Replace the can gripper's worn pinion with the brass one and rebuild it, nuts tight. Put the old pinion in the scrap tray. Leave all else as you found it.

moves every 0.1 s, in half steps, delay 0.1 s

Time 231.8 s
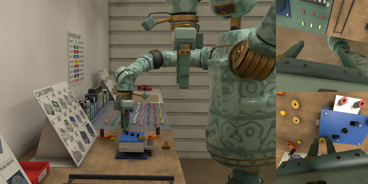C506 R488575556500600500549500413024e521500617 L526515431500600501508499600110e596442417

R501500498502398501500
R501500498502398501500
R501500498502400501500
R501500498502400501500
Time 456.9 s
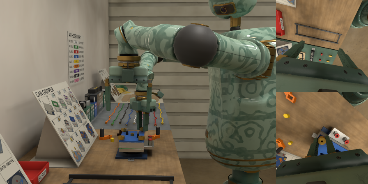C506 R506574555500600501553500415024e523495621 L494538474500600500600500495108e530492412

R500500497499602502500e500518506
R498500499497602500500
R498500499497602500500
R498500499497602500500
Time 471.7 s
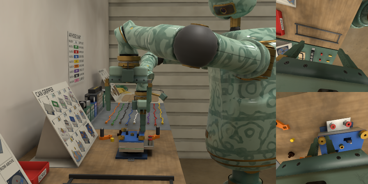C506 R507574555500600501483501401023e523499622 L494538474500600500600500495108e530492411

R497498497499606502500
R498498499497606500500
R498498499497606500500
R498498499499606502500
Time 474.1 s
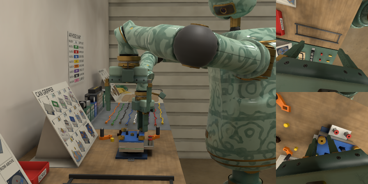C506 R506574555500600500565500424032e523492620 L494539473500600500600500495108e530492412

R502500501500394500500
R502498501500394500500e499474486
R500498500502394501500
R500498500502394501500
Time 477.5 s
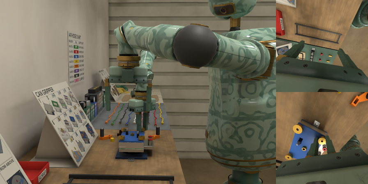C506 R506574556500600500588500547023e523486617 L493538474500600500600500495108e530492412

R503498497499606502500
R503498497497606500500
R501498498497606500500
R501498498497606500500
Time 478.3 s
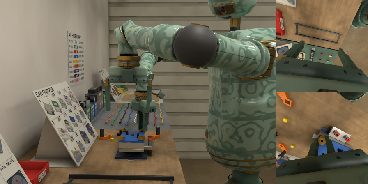C506 R506574555500600501543500410022e523495621 L494539474500600500600500495108e530492411

R500498497499606502500e500518503
R500498497497606500500
R500498497497606500500
R500498497497606500500
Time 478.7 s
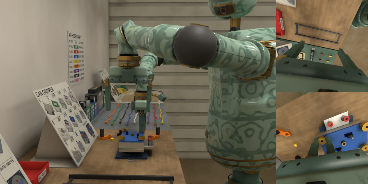C506 R506574555500600501464501407022e523500622 L494539474500600500600500495108e530492412

R500498497497606500500
R500498497499606502500
R500498497499606502500
R500498497499606502500
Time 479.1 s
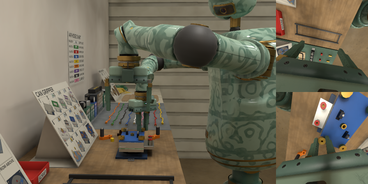C506 R506574555500600501408501462022e524506623 L494538474500600500600500495108e530492412

R498498499499598502514
R498498499499560502510
Re502500501
hold
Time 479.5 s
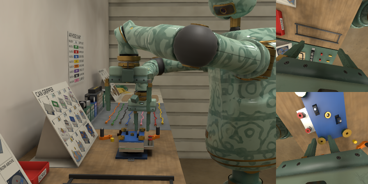C506 R506574555500600501402500518032e525509624 L494538473500600500600500496108e530492411

R501500498500492500500
R503500500500456500500
R503498500500416500500
R503498500500396500500
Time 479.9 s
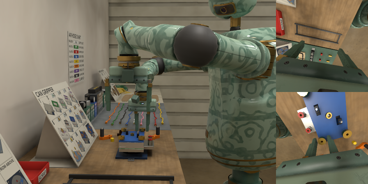C506 R506574555500600500400500495032e524507623 L494539473500600500600500495108e530492412

R500498500500394500500
R500500500500394500500
R502500501500394500500
R502498501502394501500
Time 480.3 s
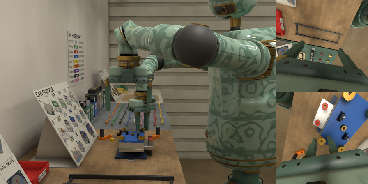C506 R506575555500600500435500424032e524501623 L494539473500600500600500495108e530492412

R502498501502394501500
R503500500500394500500
R503500500500394500500
R502498501500394500500
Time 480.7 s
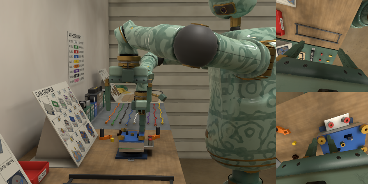C506 R507575555500600500510500401032e523496621 L494539473500600500600500495108e530492412

R502498501500396500500e498470487
R500498500502394501500
R500498500502394501500
R500498500500394500500
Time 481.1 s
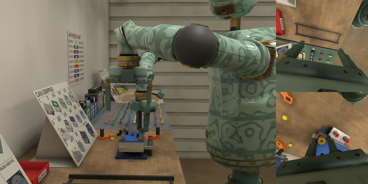C506 R506575555500600500579500439032e523490619 L494539473500600500600500496108e530492412

R502500501500394500500
R499500502500394500500
R500500500500394500500
R500498500502394501500
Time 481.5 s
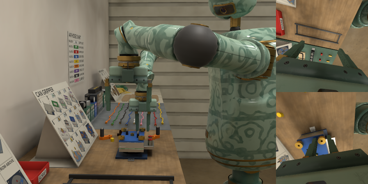C506 R506575555500600500599500515032e523486618 L494538474500600500600500495108e530492412

R502498501502394501500
R500498500500394500500
R500498500501396498500
R500500500502394501500
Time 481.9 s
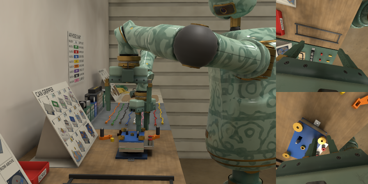C506 R506574555500600500557500582032e523483616 L494538473500600500600500495108e530492412

R501500498502394501500
R501498498502394501500
R500500500503394500500
R500500500501394498500
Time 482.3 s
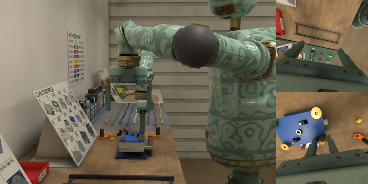C506 R506575555500600500480500598032e523480614 L494538473500600500600500495108e530492412

R500498500500402500500
R503498500500440500500
R503500500
hold
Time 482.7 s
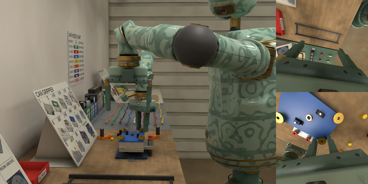C506 R506575555500600500430500572032e523479613 L494538474500600500600500495108e530492412

R500500500500500500468
hold
hold
hold
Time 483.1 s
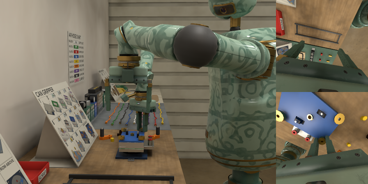C506 R506575555500600500430500571022e523479613 L494539474500600500600500495108e530492412

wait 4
R503500500
hold
hold
R503500500500544500500
R503500500500588500500
R503500500500602500500
R504500498500604500500
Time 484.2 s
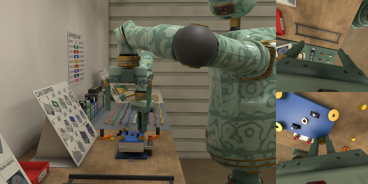C506 R506575555500600500465500594022e523481614 L493539474500600500600500495108e530492412

R506498500497606500500
R506498500497606500500
R506498500498604499500e501508508
R505498497498604499500
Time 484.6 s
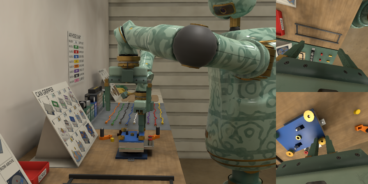C506 R506575556500600501543499591022e523483615 L493539474500600500600500495108e530492411

R505498497497604500500
R505498497497604500500
R505498497497604500500
R505498497497604500500
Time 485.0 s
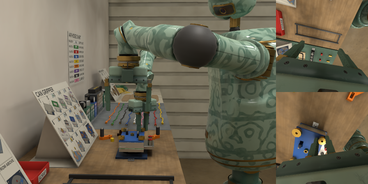C506 R506575556500600501594500534022e522486617 L493539474500600500600500495108e530492412

R505498497497606500500
R504498495496604502500
R504498495496604502500
R504498495497604500500
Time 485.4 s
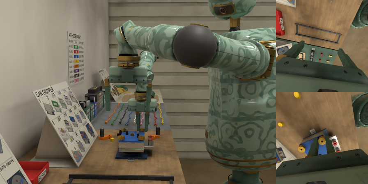C506 R506575556500600501590500457022e523490619 L493539474500600500600500495108e530492412

R504498495497606500500
R503498497497606500500
R501498496497604500500
R501498496497600500500
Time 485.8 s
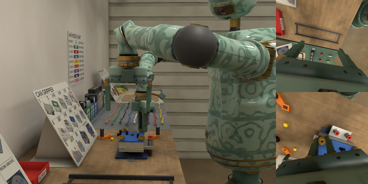C506 R507575555500600501533501405022e523495621 L493539474500600500600500495108e530492411

R501498496497578500500e502512504
R501498496497554500500
R501498496499544502500
R501498496499540502500
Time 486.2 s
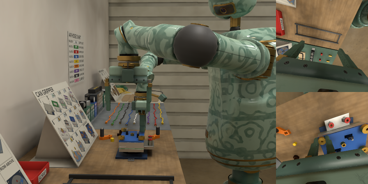C506 R507575555500600501480501402022e523498622 L494538474500600500600500495108e530492412

R500498497497530500500
R500498497497522500500
R501498498500500500500
hold
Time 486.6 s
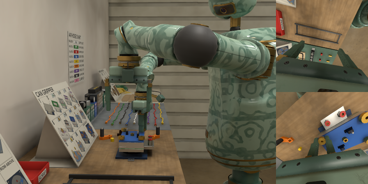C506 R507575555500600500463500407022e523499622 L494538474500600500600500495108e530492412

hold
hold
hold
R501498498500498500514
R501498498500498500511
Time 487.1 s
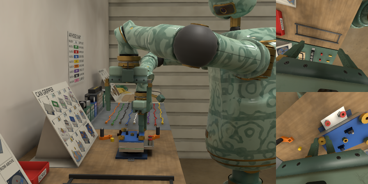C506 R507575555500600501465501406023e523499622 L494538474500600500600500495108e530492412

R500500500500498500500
R502500501500470500500
R502498501500432500500
R500498500500410500500
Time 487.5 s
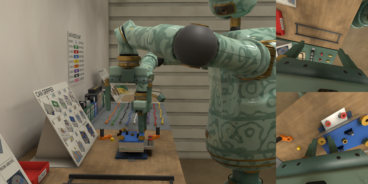C506 R507575555500600500482500402033e523497621 L494539474500600500600500495108e530492411

R500498500502406501500
R502500501502406501500
R502498501500406500500
R500498503501406498500
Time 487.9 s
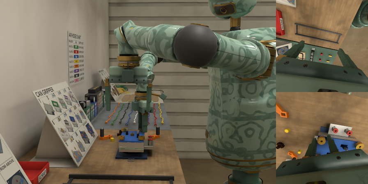C506 R507575555500600501551501414033e523493620 L494539473500600500600500495108e530492412

R499498502500406500500
R500500500500406500500
R500500500500406500500
R501498498500406500500
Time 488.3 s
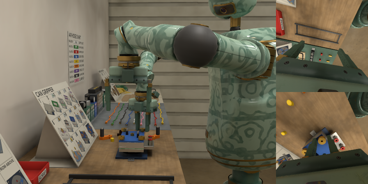C506 R506575555500600500595500469033e523489619 L494539473500600500600500495108e530492412

R500498500502406501500
R502486501503432500500
R500470503501466498497
R486474517500478500500
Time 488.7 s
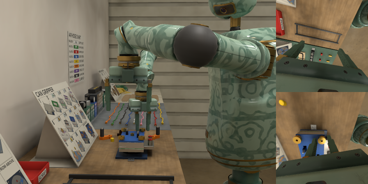C506 R506573556500600501596500527033e523484618 L494539473500600500600500495108e530492412

R466494537500472500500
R455510551500466500500
R448516556500464500500
R447518557500464500500
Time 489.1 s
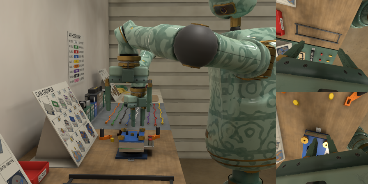C506 R499572564500600500588500548030e526484623 L494539474500600500600500495108e530492412

R450518557500462500500
R450518557502462501500
R448518556502464501500
R448518556500462500500
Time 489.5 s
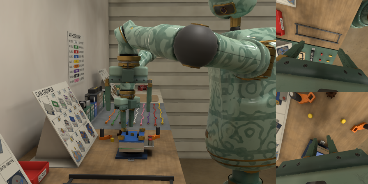C506 R487576576500600500571500570030e527488627 L494538474500600500600500495108e530492411

R450518557500462500500
R450518557502462501500
R451520555502462501500
R462524542500468503500
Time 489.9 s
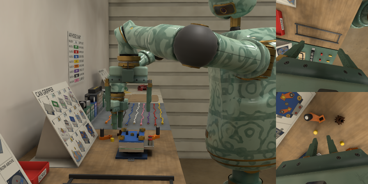C506 R476581589501600500548500588030e526492627 L494538474500600500600500495108e530492411

R478530523500476503500
R489522509502486501500
hold
hold
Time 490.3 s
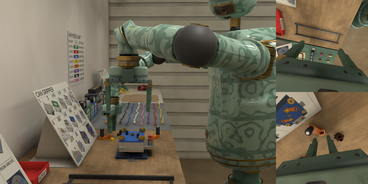C506 R471586594500600500534500594030e526496626 L494539474500600500600500496108e530492412

hold
hold
R503514503
R505528504500502500500
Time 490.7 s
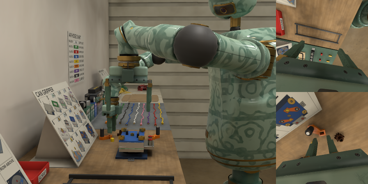C506 R471586594500600500534500594030e526497626 L494538474500600500600500495108e530492412

R505532504
R502528501
R500520500
hold
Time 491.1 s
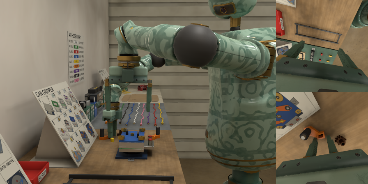C506 R472593594500600500535500594030e525501625 L494539474500600500600500495108e530492412

hold
R503500500500500500470
hold
hold
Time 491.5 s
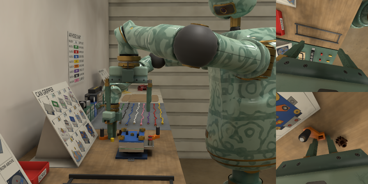C506 R472594594500600500535500594023e525501625 L494538474500600500600500495108e530492412

hold
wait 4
R500482500
R501460498500498500500
R510436485500494500500
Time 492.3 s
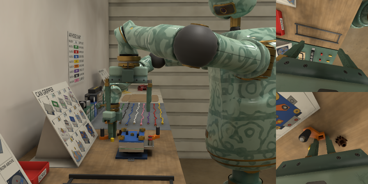C506 R472591594500600500535500594023e526498626 L493539474500600500600500495108e530492412

R520424467500492500500
R533434442498490499500
R544452422498490499500e495456481
R549462413500490500500e492462472
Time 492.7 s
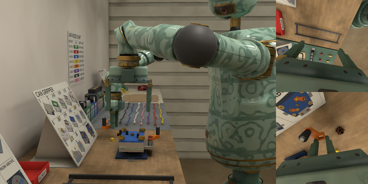C506 R477577585500600500529500596023e526488626 L494538474500600500600500496108e530492412

R552464410500490500500
R552464410500488500500
R552464413498488499500
R551464412498490499500
